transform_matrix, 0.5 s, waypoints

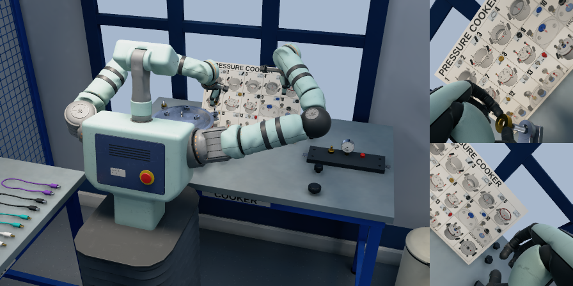R 463 -378 1143, 0 0 -100, 100 0 0, 9, tips 14 24 91, 15 55 92, 6 36 62. L 496 -102 1043, 0 8 -100, -100 0 0, 9, tips 14 -23 91, 15 -53 92, 6 -38 53. Base. Camera -1162 -621 1924, 81 26 -52, 29 -96 -1
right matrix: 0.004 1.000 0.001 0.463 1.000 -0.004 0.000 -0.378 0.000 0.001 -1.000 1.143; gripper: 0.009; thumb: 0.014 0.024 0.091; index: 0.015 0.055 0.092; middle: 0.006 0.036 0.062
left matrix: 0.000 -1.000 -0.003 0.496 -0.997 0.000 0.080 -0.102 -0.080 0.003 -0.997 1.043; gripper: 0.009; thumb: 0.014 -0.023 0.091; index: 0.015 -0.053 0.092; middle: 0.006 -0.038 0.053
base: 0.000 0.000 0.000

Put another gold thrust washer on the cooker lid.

right matrix: 0.002 1.000 0.001 0.463 1.000 -0.002 0.003 -0.378 0.003 0.001 -1.000 1.143; index: 0.014 0.056 0.092
left matrix: -0.001 -1.000 -0.003 0.495 -0.997 0.001 0.080 -0.103 -0.080 0.003 -0.997 1.034; gripper: 0.000; thumb: 0.014 -0.028 0.089; index: 0.016 -0.047 0.089; middle: 0.006 -0.038 0.052
